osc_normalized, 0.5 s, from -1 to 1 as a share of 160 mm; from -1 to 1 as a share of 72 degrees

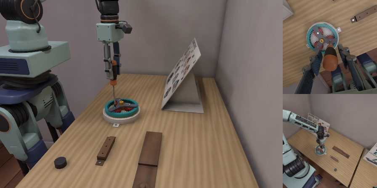R 348 30 213, 0 0 -100, -20 -98 0, 46. Base. Camera 600 -701 466, -17 89 -42, 98 19 -1

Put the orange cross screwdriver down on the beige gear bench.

[0.001, 0.015, 0.001, 0.001, -0.001, 0.272, 0.54, 0.000, 0.000, 0.000]
